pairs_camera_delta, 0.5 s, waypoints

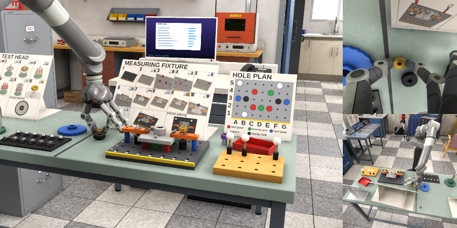R -276 53 1457, 7 97 23, 93 2 -37, 24, tips 0 -26 175, 30 111 168, 0 21 177, -30 114 166. Base. Camera 440, 1 -97 -26

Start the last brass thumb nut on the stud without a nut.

position x=+12 y=-76 z=-31 rotation rx=+0.2 ry=-4.3 rz=-1.3 grip=-15 thumb thumb_x=+0 thumb_y=+11 thumb_z=-4 index index_x=+0 index_y=-10 index_z=+5 middle middle_x=+0 middle_y=-16 middle_z=-6 ring ring_x=+0 ring_y=-14 ring_z=+9 | base forward=+0 left=+0 turn_left=+0.0
